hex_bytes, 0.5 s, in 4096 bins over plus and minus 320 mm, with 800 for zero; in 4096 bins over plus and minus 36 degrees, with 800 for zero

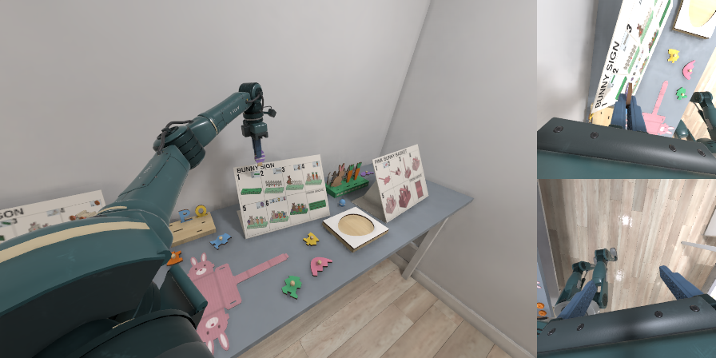R 458 173 -167, 0 100 0, 75 0 -66, 110. L -40 255 639, 8 100 4, 46 0 -89, 5. Base. Head 41 30. Camera 591, 0 50 87, 100 0 0

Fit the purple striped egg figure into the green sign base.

800800800800800800000800800800800800800FFFB466937FA800800
